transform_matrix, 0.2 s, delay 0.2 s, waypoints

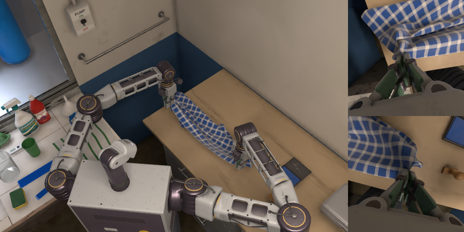R 321 -439 141, -3 2 -100, -69 -73 1, 3. L 658 -60 141, -2 2 -100, -63 -78 0, 3. Camera -521 -360 1552, 61 15 -78, 13 -99 -8
right matrix: 0.727 -0.686 -0.026 0.321 -0.685 -0.728 0.017 -0.439 -0.031 0.006 -1.000 0.141; gripper: 0.003
left matrix: 0.777 -0.629 -0.022 0.658 -0.629 -0.777 0.020 -0.060 -0.030 -0.002 -1.000 0.141; gripper: 0.003

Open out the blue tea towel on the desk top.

right matrix: 0.728 -0.685 -0.028 0.321 -0.685 -0.729 0.019 -0.439 -0.033 0.005 -0.999 0.169
left matrix: 0.770 -0.638 -0.018 0.658 -0.637 -0.770 0.026 -0.060 -0.030 -0.008 -1.000 0.167; gripper: 0.005
